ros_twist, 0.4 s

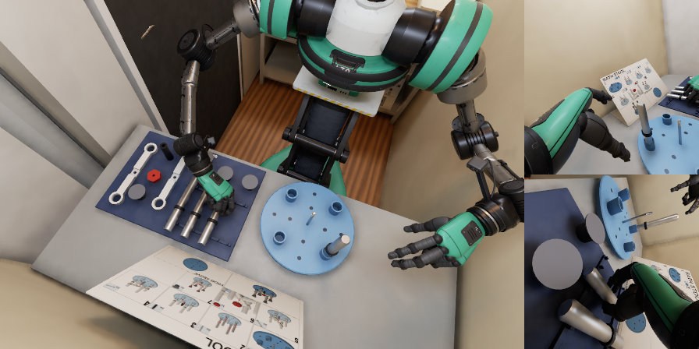R 521 -185 35, 51 4 -86, -7 100 0, 24, tips 15 27 124, 23 66 125, 6 65 125, -10 40 66, -21 39 60. L 470 268 246, 26 -52 -81, -85 29 -45, 96, tips 15 12 123, 24 -105 124, 6 -106 125, -10 -40 66, -22 -39 60. Base. Camera 715 36 804, -42 -17 -89, -43 90 2

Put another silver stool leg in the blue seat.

right_twist: {linear: {x: 0.000, y: -0.001, z: 0.015}, angular: {x: 0.00, y: 0.00, z: 0.00}}
right_gripper: {position: 0.004}
right_thumb: {thumb_x: 0.004, thumb_y: 0.038, thumb_z: -0.010}
right_index: {index_x: -0.002, index_y: -0.023, index_z: -0.005}
right_middle: {middle_x: 0.000, middle_y: -0.019, middle_z: -0.006}
right_ring: {ring_x: 0.000, ring_y: 0.000, ring_z: -0.010}
right_little: {little_x: 0.001, little_y: 0.000, little_z: -0.007}
left_twist: {linear: {x: 0.000, y: 0.000, z: 0.000}, angular: {x: 0.00, y: 0.00, z: 0.00}}
left_gripper: {position: 0.096}
left_thumb: {thumb_x: 0.000, thumb_y: 0.000, thumb_z: 0.000}
left_index: {index_x: 0.000, index_y: 0.000, index_z: 0.000}
left_middle: {middle_x: 0.000, middle_y: 0.000, middle_z: 0.000}
left_ring: {ring_x: 0.000, ring_y: 0.000, ring_z: 0.000}
left_little: {little_x: 0.000, little_y: 0.000, little_z: 0.000}
cmd_vel: {linear: {x: 0.000, y: 0.000}, angular: {z: 0.000}}
